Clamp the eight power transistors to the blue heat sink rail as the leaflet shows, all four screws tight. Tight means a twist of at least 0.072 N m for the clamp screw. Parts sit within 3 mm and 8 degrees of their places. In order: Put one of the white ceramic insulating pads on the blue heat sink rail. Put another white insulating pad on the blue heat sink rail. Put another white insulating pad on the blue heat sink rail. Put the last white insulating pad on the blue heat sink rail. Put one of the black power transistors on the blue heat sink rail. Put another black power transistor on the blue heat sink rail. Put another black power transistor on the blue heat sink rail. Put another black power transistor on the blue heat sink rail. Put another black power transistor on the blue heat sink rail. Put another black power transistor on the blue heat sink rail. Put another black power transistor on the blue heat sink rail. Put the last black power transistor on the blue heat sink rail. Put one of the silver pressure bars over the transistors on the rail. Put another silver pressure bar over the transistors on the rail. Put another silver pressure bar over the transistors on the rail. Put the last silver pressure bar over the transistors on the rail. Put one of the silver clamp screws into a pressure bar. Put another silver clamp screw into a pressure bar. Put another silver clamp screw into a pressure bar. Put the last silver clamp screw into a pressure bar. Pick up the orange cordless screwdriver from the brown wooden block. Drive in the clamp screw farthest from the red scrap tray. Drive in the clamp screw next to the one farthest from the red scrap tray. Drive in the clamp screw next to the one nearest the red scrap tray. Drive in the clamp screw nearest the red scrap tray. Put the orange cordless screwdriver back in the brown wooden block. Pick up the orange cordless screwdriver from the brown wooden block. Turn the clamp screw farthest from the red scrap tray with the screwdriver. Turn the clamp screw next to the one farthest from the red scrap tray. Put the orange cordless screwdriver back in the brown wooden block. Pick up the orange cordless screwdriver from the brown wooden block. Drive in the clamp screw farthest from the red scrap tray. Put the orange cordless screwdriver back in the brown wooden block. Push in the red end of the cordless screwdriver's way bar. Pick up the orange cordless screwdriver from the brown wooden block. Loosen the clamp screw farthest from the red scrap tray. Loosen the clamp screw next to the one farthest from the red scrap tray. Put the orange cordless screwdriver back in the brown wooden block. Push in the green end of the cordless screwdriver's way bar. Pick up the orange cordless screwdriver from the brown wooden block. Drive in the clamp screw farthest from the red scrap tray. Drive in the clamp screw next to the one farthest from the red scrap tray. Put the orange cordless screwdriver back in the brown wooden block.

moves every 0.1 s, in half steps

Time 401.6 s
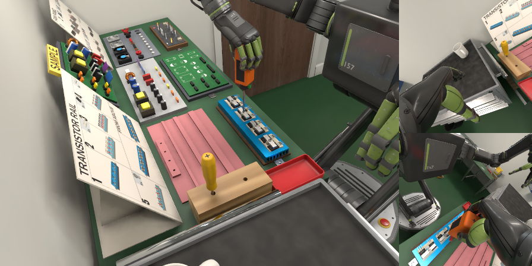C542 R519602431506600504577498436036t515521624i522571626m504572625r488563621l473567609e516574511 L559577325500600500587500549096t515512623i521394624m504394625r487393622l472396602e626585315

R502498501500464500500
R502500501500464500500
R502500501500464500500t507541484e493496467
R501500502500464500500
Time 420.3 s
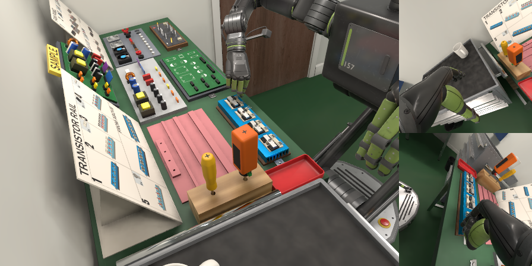C542 R519647456492600497506497400000t521544580i517548625m506543575r490540566l478538560e543598552 L559577325500600500587500549096t515512623i521394624m504394625r487393622l472396602e626585315

R497498497i500501500
R497498497
R495498496i500502501
R495498496
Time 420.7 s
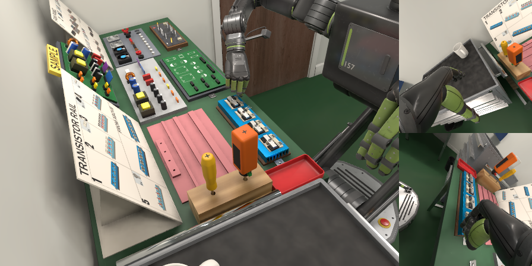C542 R518646456493600497506498400000t521544580i518545624m506543575r490540566l478538560e542597552 L560576325500600500587500549096t515512623i521394624m504394625r487393622l472396602e626585315

R492498498i499503501
R490500497i499504501
R490500497i498505502
R489498497i499505502
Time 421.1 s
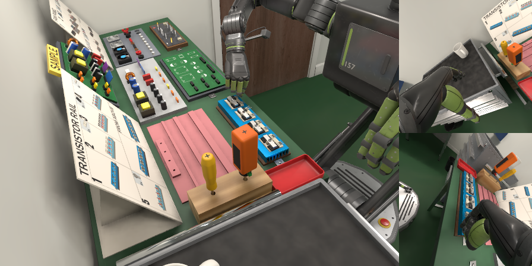C542 R518647455493600497506498400000t521544580i518544623m506543575r490540566l478538560e542597551 L560576325500600500587500549096t515512623i521394624m504394625r487393622l472396602e626585315

hold
Ri498508503
hold
Ri498509503
Ri498511503
R494498500i497512504
